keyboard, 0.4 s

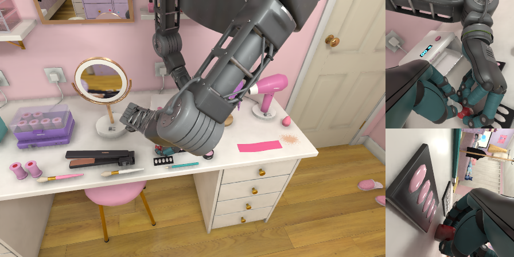R -110 707 665, -89 44 13, -15 -1 -99, 25, tips 15 26 124, 23 64 125, 7 66 125, -10 43 56. L -119 657 665, 1 100 1, -32 1 -95, 3, tips 14 -37 124, 24 -57 126, 6 -53 125, -10 -43 55. Base. Camera 730, 3 66 75, 100 -4 0

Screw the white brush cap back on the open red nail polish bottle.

R> x15 L> q6 z7 thumb -3 17 4 index 4 -18 6 middle 0 -6 0
